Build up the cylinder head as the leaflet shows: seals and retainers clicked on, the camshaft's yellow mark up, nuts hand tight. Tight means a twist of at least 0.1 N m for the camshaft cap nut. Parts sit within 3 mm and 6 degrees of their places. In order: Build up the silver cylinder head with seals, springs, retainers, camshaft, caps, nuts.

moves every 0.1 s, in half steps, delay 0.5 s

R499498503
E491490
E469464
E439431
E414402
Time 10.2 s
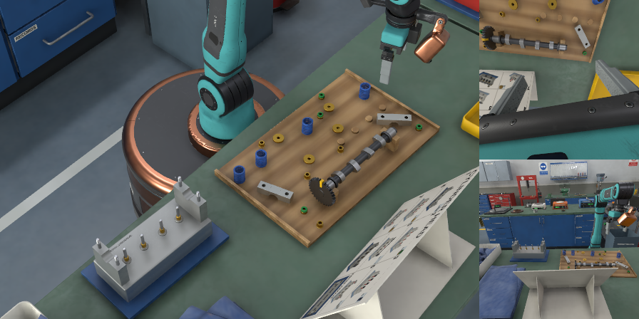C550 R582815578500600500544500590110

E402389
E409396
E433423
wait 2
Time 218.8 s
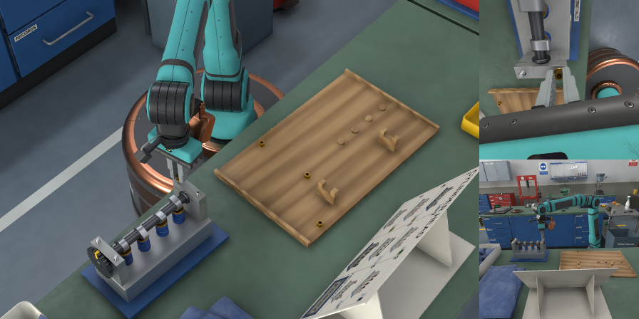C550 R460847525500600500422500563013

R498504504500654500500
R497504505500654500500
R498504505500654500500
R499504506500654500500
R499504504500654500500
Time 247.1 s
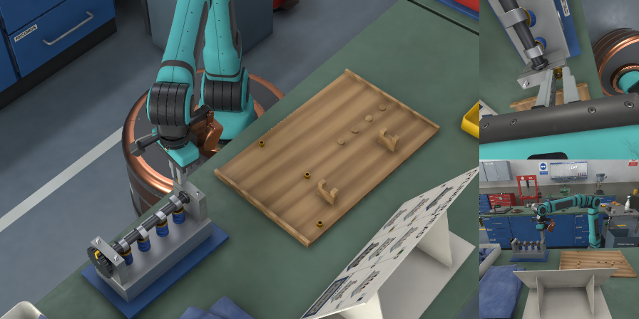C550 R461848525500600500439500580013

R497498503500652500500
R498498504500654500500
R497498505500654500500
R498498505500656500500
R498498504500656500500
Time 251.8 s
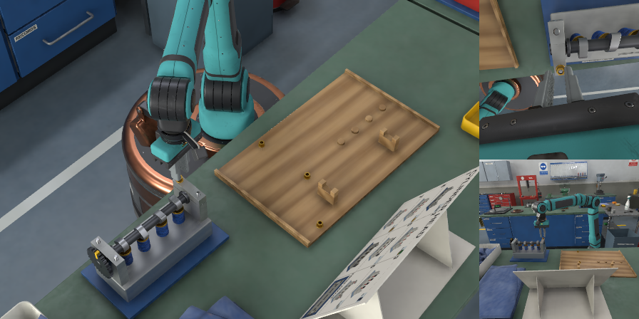C550 R462842524500600500439500421018

R611546492499412498500
R611548493500412498500
R610546494500412500500
R610546494500412500500
R610546495500412500500
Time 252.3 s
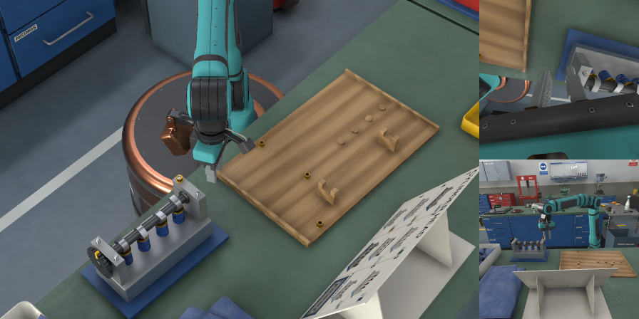C550 R482843522499600500473500404025

R610546492501412498500
R609546489499412497500
R607548489499412497500
R609548491500414497500
R610550491499420499500
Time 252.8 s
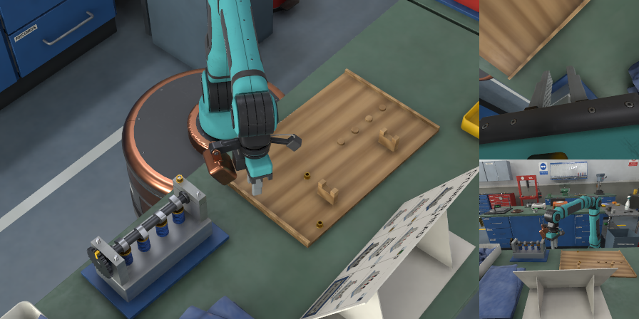C550 R504853520499600500532501405025

R609550493500430500500
R587550493500452500500
R560544498499472498500
R531532501499488498500
hold
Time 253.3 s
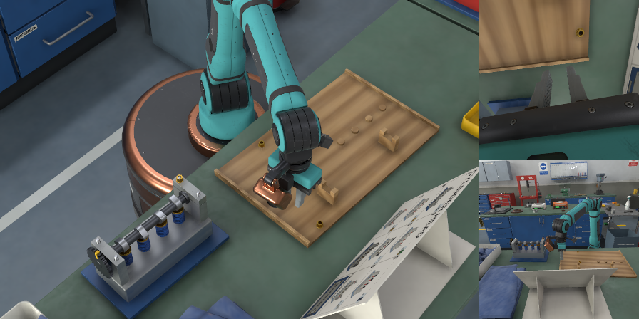C550 R526862518499600500580501440025

hold
hold
hold
R498510501500502500500
R497524499500504500500
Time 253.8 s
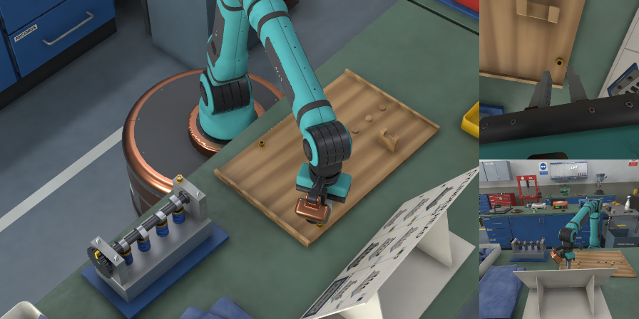C550 R540871516499600500593501464025

R496540500500508500500
R496548501500508500500
R497548503
R497542503
R499528503
hold
